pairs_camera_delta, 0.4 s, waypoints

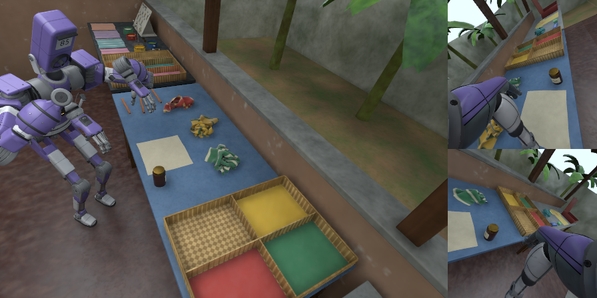R -542 -24 1059, -11 74 66, 90 36 -26, 96, tips 15 -12 123, 21 106 124, 4 106 125, -13 107 122. L -433 -222 1300, -11 74 66, -90 -36 26, 96, tips 15 12 123, 21 -106 124, 4 -106 125, -13 -107 122. Base. Camera 1025, 11 -74 -66

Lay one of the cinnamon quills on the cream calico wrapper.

R: position x=+0 y=+0 z=+0 | L: position x=+0 y=+0 z=+0 | base forward=+3 left=-18 turn_left=+8.7
